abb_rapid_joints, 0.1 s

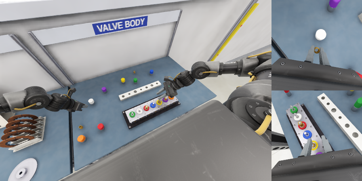R joints 86 82 -115 125 -34 5 -125, 374 -339 106, 21 58 -79, 94 -34 0, 33. L joints 89 34 -118 103 -39 -14 -75, 553 175 61, 28 -30 -91, -74 -68 0, 17. Torso joints 826. Base. Camera 115 -31 654, 54 -26 -80, -43 -90 0
T_ROB_R: MoveAbsJ [86.2,82.4,-115.2,125.0,-34.1,4.7,-124.6], vmax, fine, tool0;
T_ROB_R: g_MoveTo 32.7;
T_ROB_L: MoveAbsJ [89.3,34.4,-118.3,103.4,-38.7,-14.3,-74.5], vmax, fine, tool0;
T_ROB_L: g_MoveTo 17.5;
Set_torso [826.2];
Set_base [0.0,0.0,0.0];

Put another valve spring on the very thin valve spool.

T_ROB_R: MoveAbsJ [89.7,77.0,-117.1,120.9,-30.8,0.8,-113.8], vmax, fine, tool0;
T_ROB_L: MoveAbsJ [91.8,29.9,-117.9,108.6,-41.1,-15.6,-70.6], vmax, fine, tool0;
T_ROB_L: g_MoveTo 0.4;
Set_torso [824.3];
